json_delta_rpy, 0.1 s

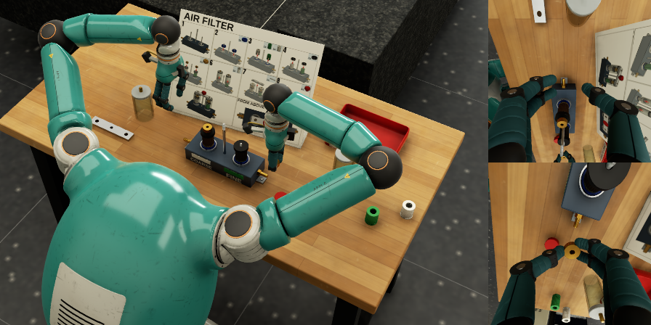R 390 -148 944, 0 0 -100, 93 36 0, 13, tips 0 -14 143, 12 15 145, -12 17 146. L 414 178 995, 0 0 -100, 100 -5 0, 38, tips 0 27 145, 12 -28 146, -12 -27 146. Base. Camera -653 -660 2337, 55 32 -77, 50 -86 0

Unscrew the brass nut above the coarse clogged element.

{"right": {"position": {"x": -1.2, "y": -20.2, "z": -11.4}, "rotation": {"roll": 0.0, "pitch": 0.0, "yaw": -5.5}, "grip": 0.00, "thumb": {"thumb_x": 0.0, "thumb_y": -0.1, "thumb_z": 1.1}}, "left": {"position": {"x": -3.6, "y": -23.4, "z": 0.3}, "rotation": {"roll": -0.1, "pitch": 0.1, "yaw": -0.4}, "grip": 0.14, "index": {"index_x": 0.0, "index_y": -1.3, "index_z": 0.4}}}
